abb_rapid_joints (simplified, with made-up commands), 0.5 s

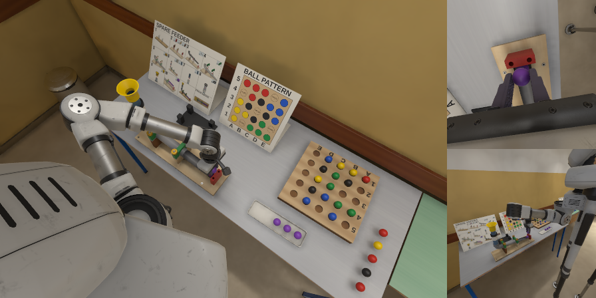R joints -55 106 107 139 92 67 29, 548 -57 873, 0 0 -100, -93 36 0, 28. Torso joints 667. Base. Camera 206 -206 1770, 44 13 -89, 27 -96 -1
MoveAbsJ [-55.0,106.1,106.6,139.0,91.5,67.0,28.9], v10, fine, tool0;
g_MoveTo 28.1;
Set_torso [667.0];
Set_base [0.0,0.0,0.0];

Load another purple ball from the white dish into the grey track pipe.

MoveAbsJ [-59.0,103.6,113.2,135.6,97.0,64.2,35.4], v150, fine, tool0;
g_MoveTo 0.0;
Set_base [0.2,0.1,0.0];
